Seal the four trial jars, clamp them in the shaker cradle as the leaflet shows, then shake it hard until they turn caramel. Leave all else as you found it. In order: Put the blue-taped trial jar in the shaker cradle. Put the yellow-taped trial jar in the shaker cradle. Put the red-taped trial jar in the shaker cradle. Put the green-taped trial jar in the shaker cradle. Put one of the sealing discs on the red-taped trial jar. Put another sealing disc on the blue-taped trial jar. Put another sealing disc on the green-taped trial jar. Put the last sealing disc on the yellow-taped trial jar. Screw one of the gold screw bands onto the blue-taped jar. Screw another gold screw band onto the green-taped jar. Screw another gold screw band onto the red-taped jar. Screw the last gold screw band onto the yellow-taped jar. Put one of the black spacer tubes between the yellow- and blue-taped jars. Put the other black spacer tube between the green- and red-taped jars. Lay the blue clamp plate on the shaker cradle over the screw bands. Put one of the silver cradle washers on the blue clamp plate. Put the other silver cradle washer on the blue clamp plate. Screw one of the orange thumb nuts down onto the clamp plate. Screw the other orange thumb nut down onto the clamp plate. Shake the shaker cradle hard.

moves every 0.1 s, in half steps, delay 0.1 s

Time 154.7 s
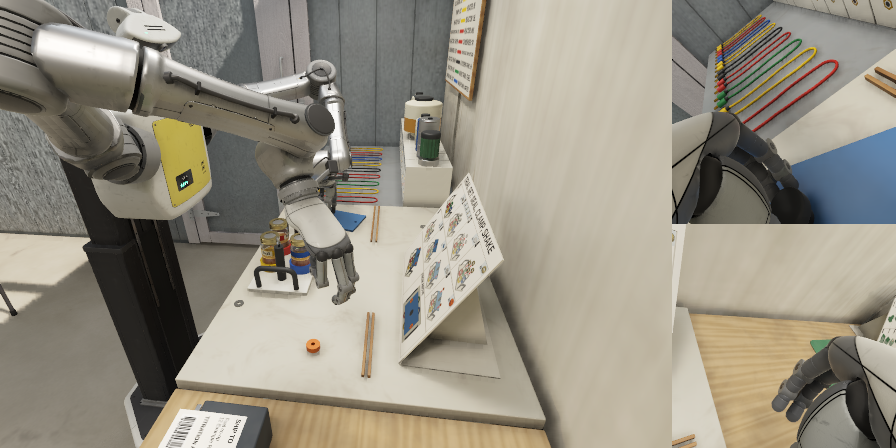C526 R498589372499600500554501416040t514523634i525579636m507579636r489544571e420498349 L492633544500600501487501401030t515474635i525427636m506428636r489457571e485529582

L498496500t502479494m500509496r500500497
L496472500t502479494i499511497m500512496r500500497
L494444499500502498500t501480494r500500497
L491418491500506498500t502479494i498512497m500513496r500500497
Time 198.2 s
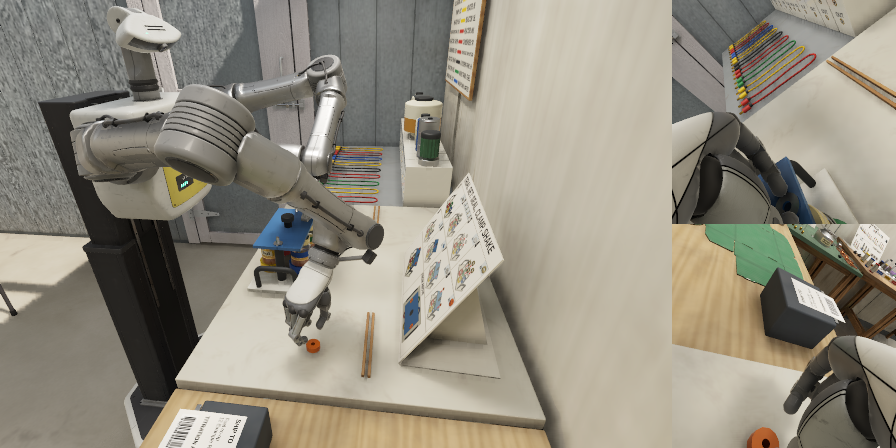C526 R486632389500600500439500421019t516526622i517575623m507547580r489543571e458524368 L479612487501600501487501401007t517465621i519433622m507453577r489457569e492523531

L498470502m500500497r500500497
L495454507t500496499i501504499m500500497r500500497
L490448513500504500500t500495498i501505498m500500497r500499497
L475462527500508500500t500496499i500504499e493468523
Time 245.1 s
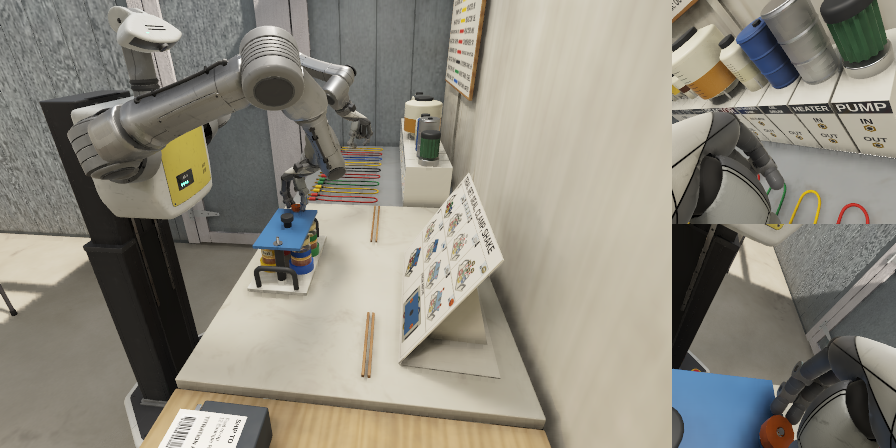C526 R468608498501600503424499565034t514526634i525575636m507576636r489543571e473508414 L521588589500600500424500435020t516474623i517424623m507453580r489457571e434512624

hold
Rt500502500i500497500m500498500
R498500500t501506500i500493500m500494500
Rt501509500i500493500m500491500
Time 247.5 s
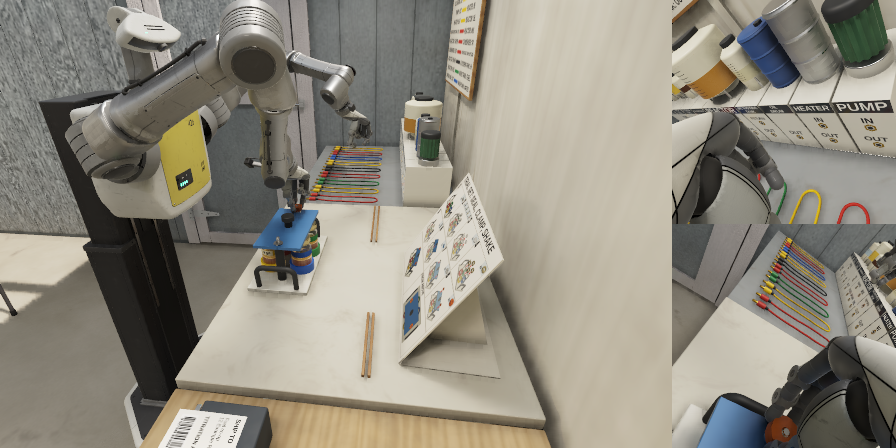C526 R468609498502600500532500595017t516534634i527564635m506571636r489547560e468499409 L520588590500600500424500434020t516474623i517424623m507453580r489457571e434512625

Rt502527489i496487495m500482492
R502496498t500509498i499496499m501494498
Rt500499500i501500500m501500500
Rt500499500i500501500m501500500
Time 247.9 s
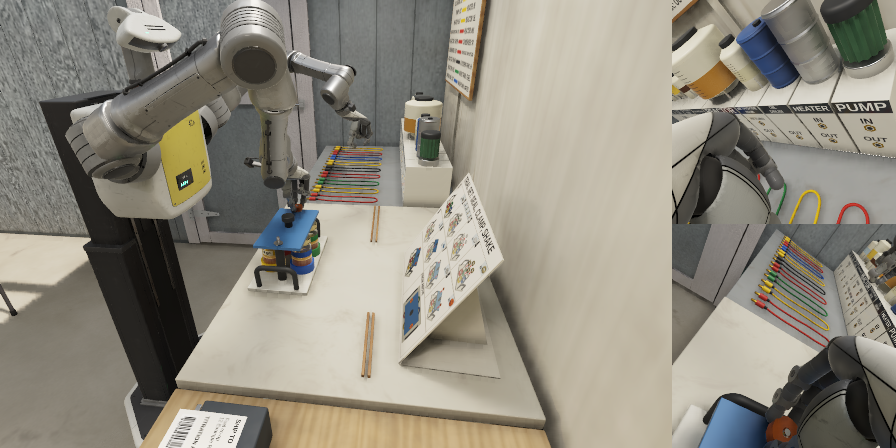C526 R468609498502600500533500594017t516535634i527565635m506572636r489547560e468499409 L520588589500600500424500435020t516474623i517424623m507453580r489457571e435512624

Rt500499500m501500500
R502496500t500499500i499501500m501500500
R504496500t500497499i499503499m501502499
R504498500t499493500i500508500m501506499r500499503
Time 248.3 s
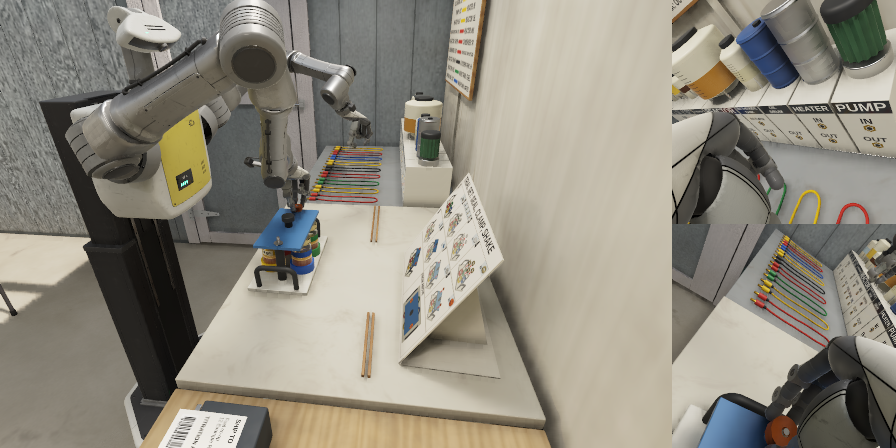C526 R468608498502600500533500594022t516532634i528567636m506573636r489547560e468499409 L520588589500600500424500435020t516474623i517424623m507453580r489457571e434512624

Rt499493500i499509499r500499506
Ri498507500m500502500
R498498498t500499500i498502500m500498500r500499506
Rr501499505
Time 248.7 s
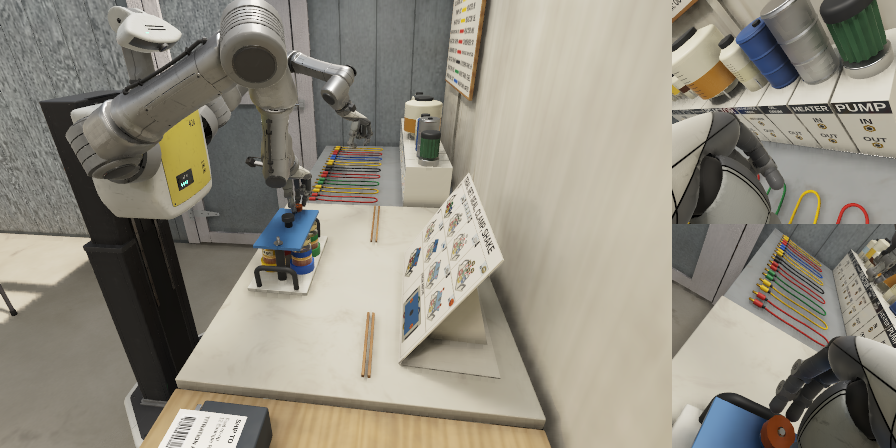C526 R469608498502600500533500594036t514525634i526576635m507579636r489546565e468498409 L521588589500600500424500435020t516474623i517424623m507453580r489457571e434512624

Rr501498504
Rm500498500r500499503
R498500498t501504501i500496501m500495500
R498502498t501508501i500493501m500492500
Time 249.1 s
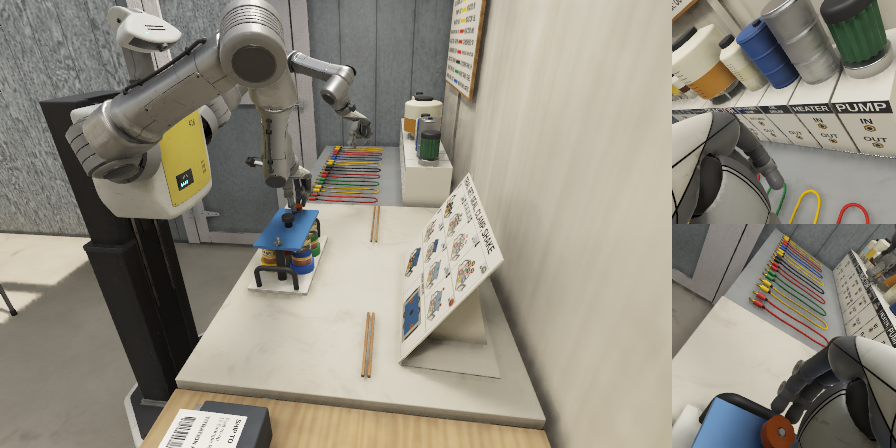C526 R469608498502600500533500594034t514525634i525576635m507576635r489544571e467498409 L521588589500600500424500435020t516474623i517424623m507453580r489457571e434512624

Rt502510501i500490500m500490500
R498500498500504500500t501505500m500494500
R498498498500522500500t500503499i500497499m499498499
R496500499500542500500t502519494i499491497m499491496r500500498
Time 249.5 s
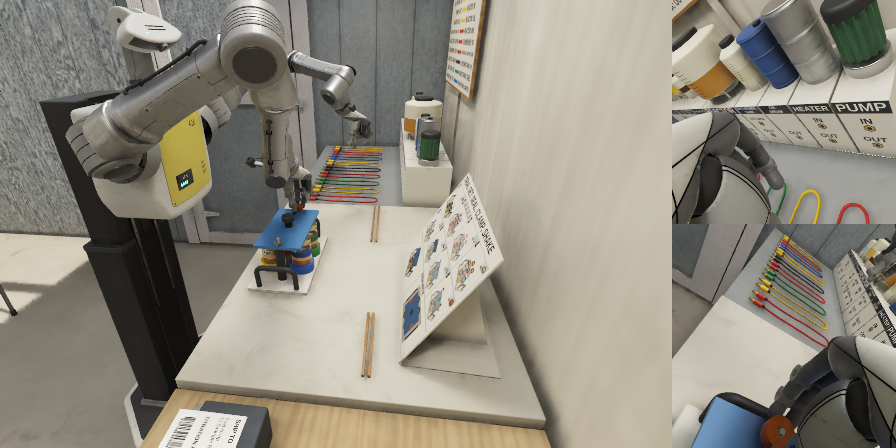C526 R469608498502600500534500594023t515530635i526569636m507570637r489544572e468499410 L521588589500600500424500435020t516474623i517424623m507453580r489457571e434512624

R496500499500552500500t504534487i497484494m499484492r500500497e501492536
R496498497500554498500t505540482i497480493m499480490
R498498498500554498500t505542480i496479492m498477489r500500497e501488552
R498498498500554498500t505541480i496480492m498476488r500500497
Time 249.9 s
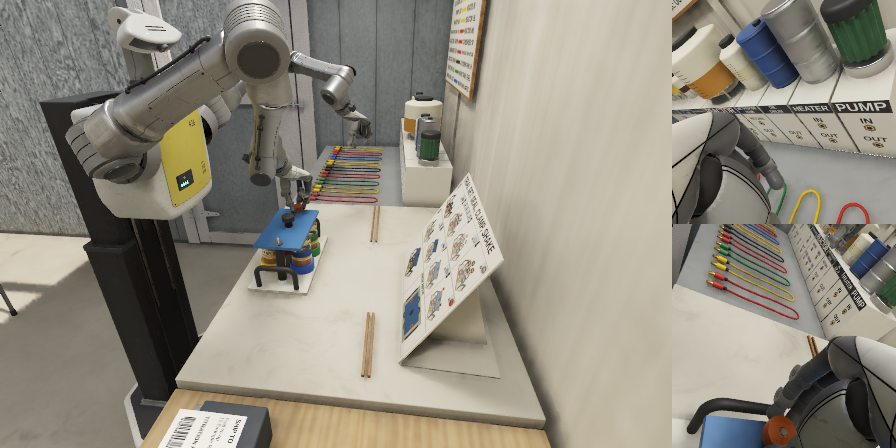C526 R469609498501600499563500578019t516533634i526567635m508571636r489544569e468497416 L520588589500600500424500434020t516474623i517424623m507453580r489457571e434513625

R500498496500556498500t505541480r500500497e496486565
R500498496500554498500t505540480r500501497
R500498496498536498500t505540481r500501497
Rt504537482i496483493r500501497
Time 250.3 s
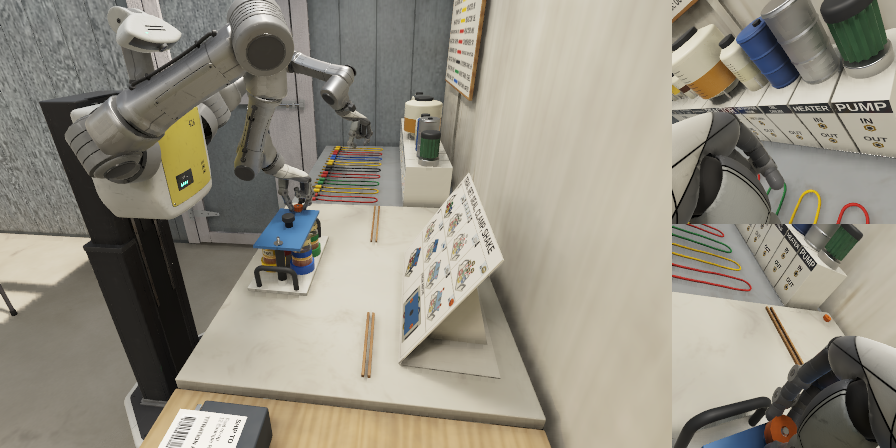C526 R469609498501600499587499549017t516535634i527565635m506572636r489544565e467495427 L520588590500600500424500434020t516474623i517424623m507453580r489457571e434512624

Rt504536482m499473487r500501497
Rt504536482r500501497
Rt502528488i496488495m499479491r500501499
R498496496t501510498i498496499m500492498r500500501
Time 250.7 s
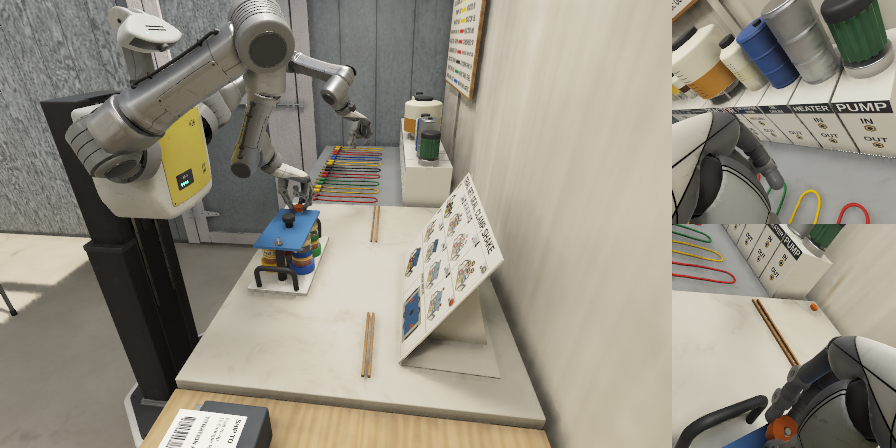C526 R469609499502600498590499543016t516536633i527564635m506572636r489546561e467495430 L521588589500600500424500434020t516474623i517424623m507453580r489457571e435512624

Rt500499500i500501500m501500500r500499502
Rm501500500
R497492494t500500499m500500499
R500476496t500499499i499500499m500500499
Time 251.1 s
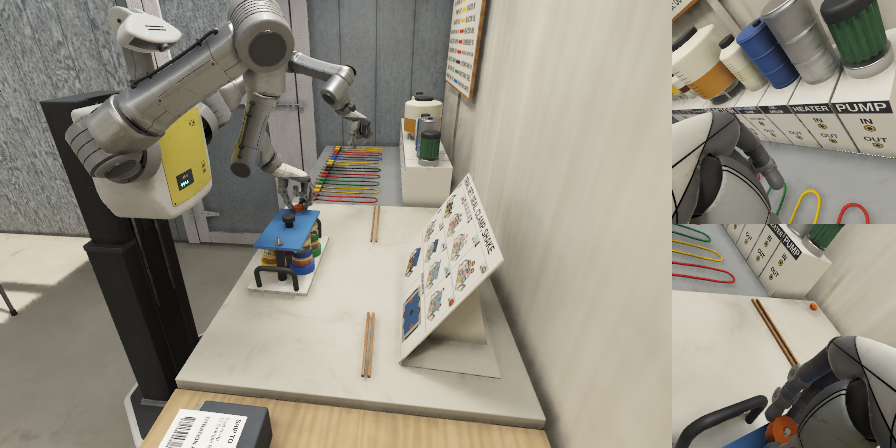C526 R469608498502600498590499543020t516534634i528566635m507574637r489545563e467494430 L521588589500600500424500435020t516474623i517424623m507453580r489457571e435512624

R500458496t500497500i499502499m500501499
R498450496t499493500i499507499m500505499r500499502e468452486
R494454501t498490501i499512501m500508500r500499505e469456492
R496472502m500505500r500499506e481474496
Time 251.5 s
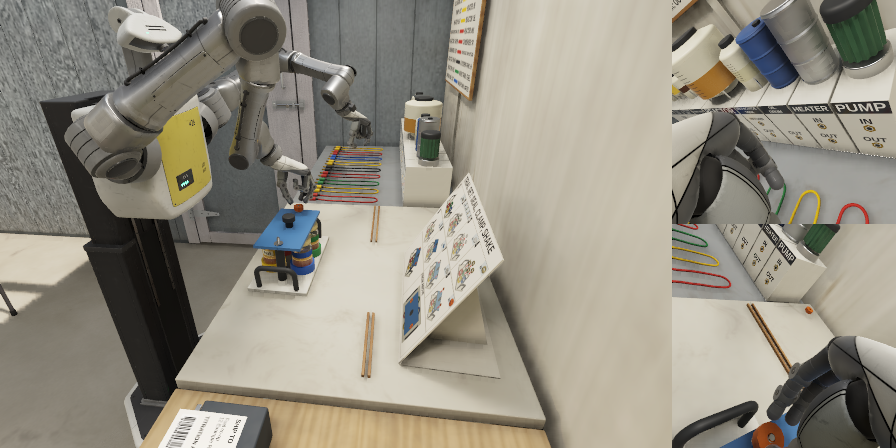C526 R469602498502600498590499543025t515531633i527569634m507576636r489545563e463488428 L521588589500600500424500435020t516474623i517424623m507453580r489457571e434512624

R498488500m500501500r500500505e494490499
R500498498m500498499r500500504e502500498
Re502500500
hold
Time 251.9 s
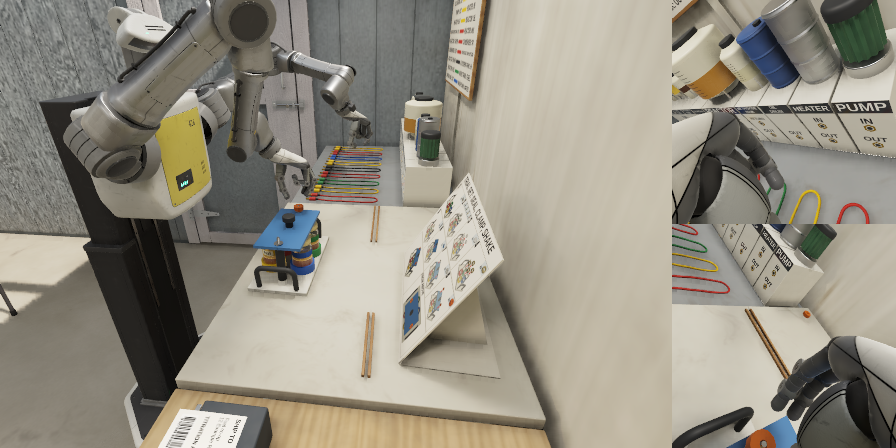C526 R469598498502600498590499543040t514523634i526578635m507580635r489544570e460484427 L521588589500600500424500435020t516474623i517424623m507453580r489457571e434512624

R496498499502500500500m500499500
B501500500
B508500500
B518501499
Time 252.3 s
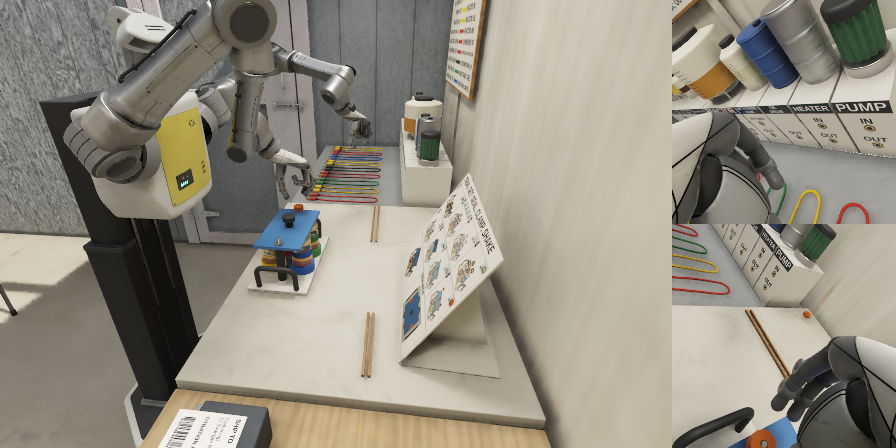C526 R469598498502600499590499544040t514523634i526579635m507579635r489544571e460484427 L520588589500600500424500435020t516474623i517424623m507453580r489457571e435512624

B525501498
B523501498
B513500499
hold
